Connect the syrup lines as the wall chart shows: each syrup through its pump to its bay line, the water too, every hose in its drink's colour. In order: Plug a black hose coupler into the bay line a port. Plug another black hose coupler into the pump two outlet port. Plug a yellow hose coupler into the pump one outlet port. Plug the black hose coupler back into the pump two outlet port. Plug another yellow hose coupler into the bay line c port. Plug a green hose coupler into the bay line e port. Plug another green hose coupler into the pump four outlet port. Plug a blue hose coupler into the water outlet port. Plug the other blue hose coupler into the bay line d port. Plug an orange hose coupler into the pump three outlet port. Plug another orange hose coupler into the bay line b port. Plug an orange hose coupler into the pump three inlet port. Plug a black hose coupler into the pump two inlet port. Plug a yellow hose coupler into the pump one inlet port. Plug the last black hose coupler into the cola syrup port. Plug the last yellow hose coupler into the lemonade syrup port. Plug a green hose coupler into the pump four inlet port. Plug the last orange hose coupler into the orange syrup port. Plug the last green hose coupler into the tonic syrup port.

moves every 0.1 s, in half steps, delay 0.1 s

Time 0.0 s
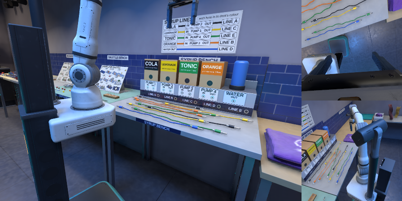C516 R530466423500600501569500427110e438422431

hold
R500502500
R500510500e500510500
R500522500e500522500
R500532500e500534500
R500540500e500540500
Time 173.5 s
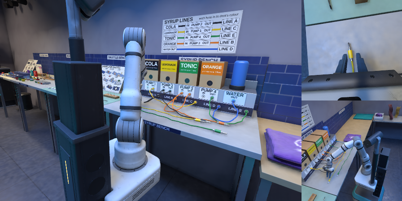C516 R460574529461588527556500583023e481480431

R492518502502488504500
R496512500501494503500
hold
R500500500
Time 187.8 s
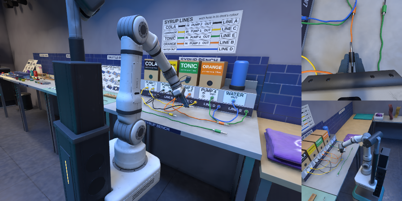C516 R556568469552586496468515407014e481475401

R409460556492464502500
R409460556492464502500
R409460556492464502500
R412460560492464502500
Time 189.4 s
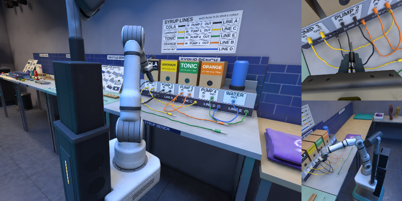C516 R501540541539587531563500422014e479480432

R477482610500470500500
R477482610500472500500
R478484601503474499500
R481488584503478499500
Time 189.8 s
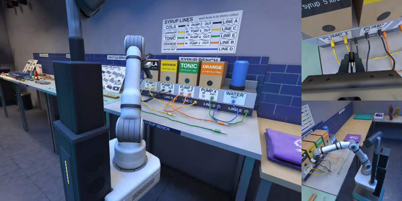C516 R496536564532587538578499437014e479489451

R488502556502486501500
R493516531502492501500
R497512512
hold
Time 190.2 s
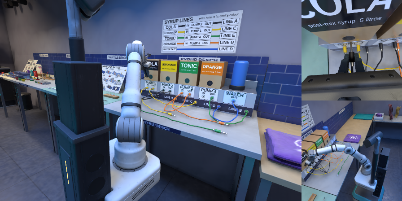C516 R494537575528587542583500444014e479493457

hold
hold
hold
R505502507497498501500
R507506516
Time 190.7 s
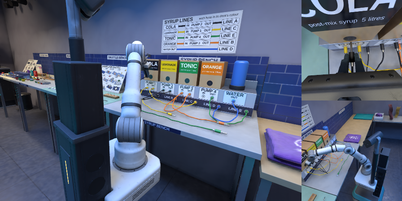C516 R494538576527587542584500445014e479494458

R513506521499498502500
R515502522
R518498525
R519500527
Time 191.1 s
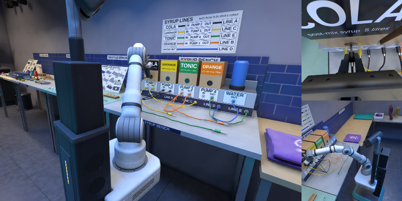C516 R496538580526587541584501446014e480498464

R520502530
R519502527
R517502526
R511502516
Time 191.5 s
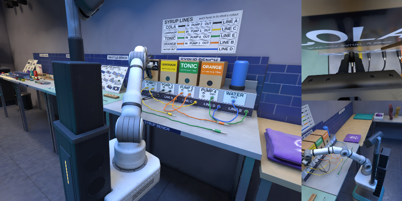C516 R499539584526588540584500446014e481503469

R502500504
R498500496
R497500494
hold
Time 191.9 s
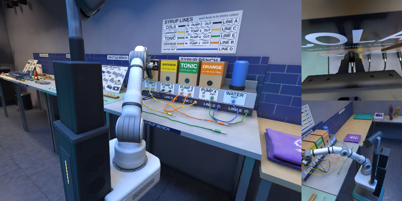C516 R499539584526587542584500446014e481502468

hold
R499498495497500501514
R499498495497500501508
hold
R498498496
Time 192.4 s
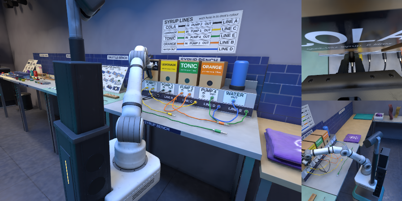C516 R499539583526587542584500446022e481501467

R498498499
R498484499500502500500
R501470494500504500500
R509466473500512500500
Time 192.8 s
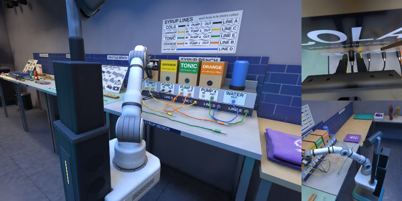C516 R498537583526587541584500446022e481501467

R518472450500522500500
R523484433500530500500
R527498426500536500500
R529506422500536500500
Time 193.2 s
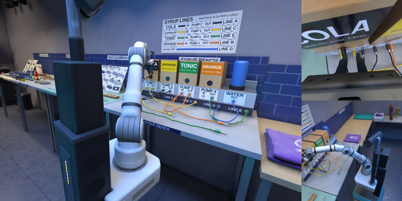C516 R502532572533587536573500432022e481493457

R529508419500536500500
R528512421498536499500
R528516421498538499500
R528516421500538500500
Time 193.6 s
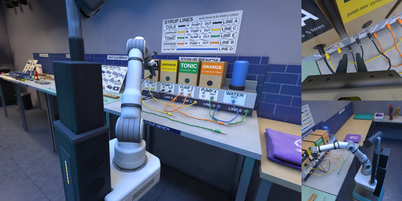C516 R509534555542587526552500415022e481486446

R526516420500536500500
R525520422497536501500
R527526423497536501500
R528534421500538500500
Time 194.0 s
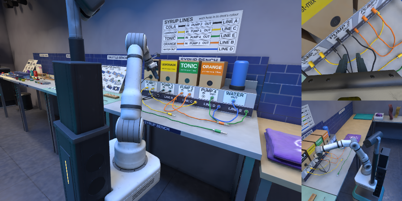C516 R514538539547587513527500404022e482482437

R526540420500538500500
R525544422498536499500
R525546422498536499500
R524548419500536500500
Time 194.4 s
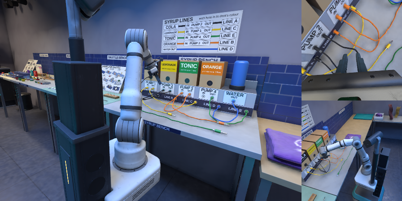C516 R520547522549587500500500400022e483480429

R523548421500536500500
R525548422499536502500
R524546424499536502500
R523546421500536500500
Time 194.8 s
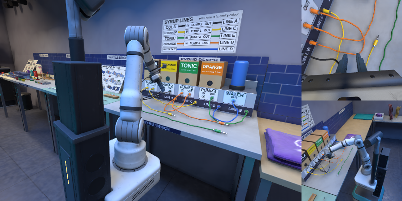C516 R526558505547587487474500404022e484478424

R522548423498538499500
R523548421498538499500
R521548424500536500500
R520542431500532500500
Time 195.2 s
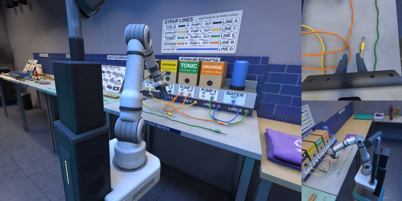C516 R530567490543587476451500413022e485478421

R516538442500526500500
R511534462499518502500
R504530481
R503518495498502499500
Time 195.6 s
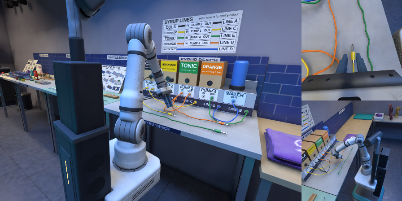C516 R534576477537587467434499425022e487477421

R501506498
hold
hold
R500510500
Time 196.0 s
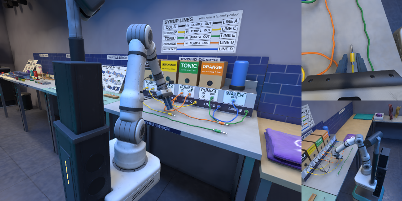C516 R534578477537587467434499425022e487478421

R500522500
R500532500502502501500
R500534500
R498530499
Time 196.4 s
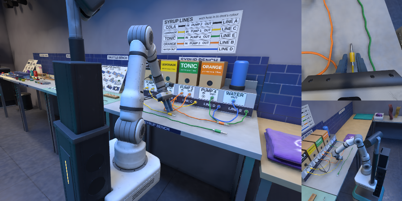C516 R534584477537587467433500425022e488478424

R498524499
R500514500
hold
hold
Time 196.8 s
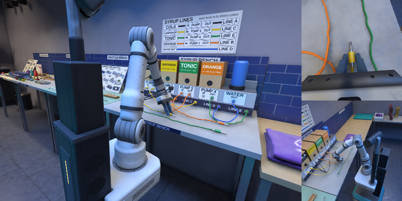C516 R534587477537587467433500425022e489479426

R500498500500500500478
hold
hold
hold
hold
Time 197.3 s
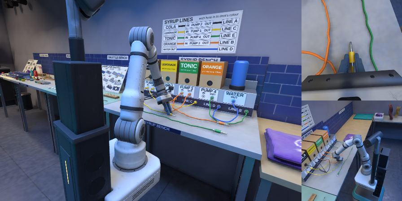C516 R534587477537587467433500425014e489479426

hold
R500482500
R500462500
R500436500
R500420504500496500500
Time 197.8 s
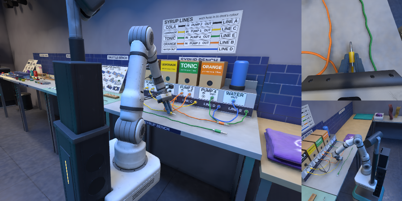C516 R534582477537587467434500425014e487478422

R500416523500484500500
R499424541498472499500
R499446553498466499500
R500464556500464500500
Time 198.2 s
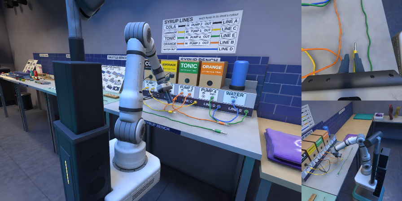C516 R534566482540587472442500418009e485477417

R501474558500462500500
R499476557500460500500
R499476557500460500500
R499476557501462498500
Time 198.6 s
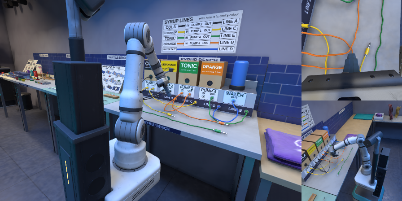C516 R533559495547587485471500404000e484477419

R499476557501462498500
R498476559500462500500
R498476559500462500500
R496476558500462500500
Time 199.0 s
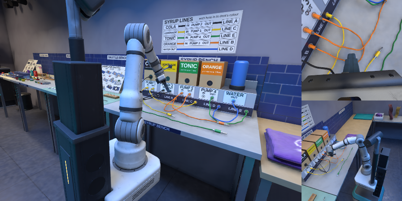C516 R533554508549587499499500400000e484477421

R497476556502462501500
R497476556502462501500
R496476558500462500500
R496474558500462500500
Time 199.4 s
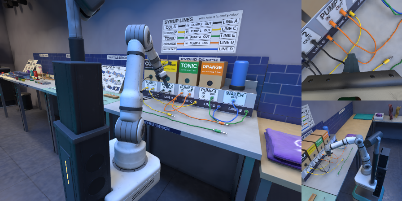C516 R532549520547587513527500404000e485478424

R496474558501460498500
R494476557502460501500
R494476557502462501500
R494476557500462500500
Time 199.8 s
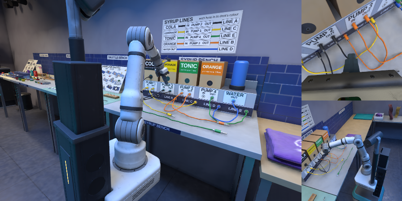C516 R531544533541587526553500415000e486479428

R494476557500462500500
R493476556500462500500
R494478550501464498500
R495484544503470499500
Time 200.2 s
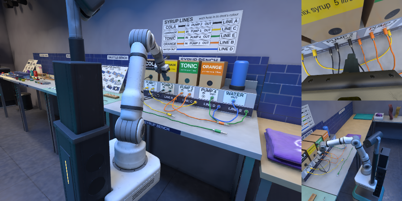C516 R530539545533587537575500434000e488481433

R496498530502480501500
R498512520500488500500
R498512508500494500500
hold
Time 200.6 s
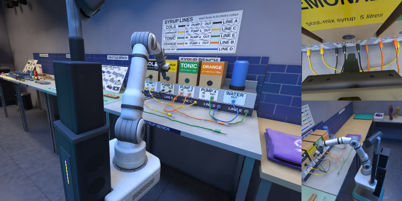C516 R529538550528587541583500444000e489482436

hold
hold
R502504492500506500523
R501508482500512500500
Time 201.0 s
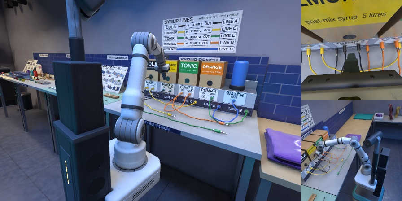C516 R529539550527587541583501444000e489482436

R501512470500520500500
R503516463500526500500
R506520455500532500500
R505524447500536500500
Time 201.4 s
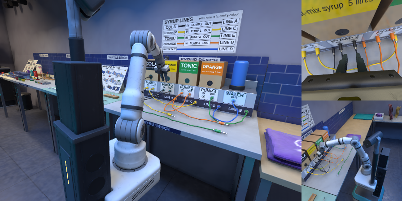C516 R530542544533587536573501432023e487481432

R505524445500538500500
R505524445500538500500
R505524447500536500500
R504526446500536500500
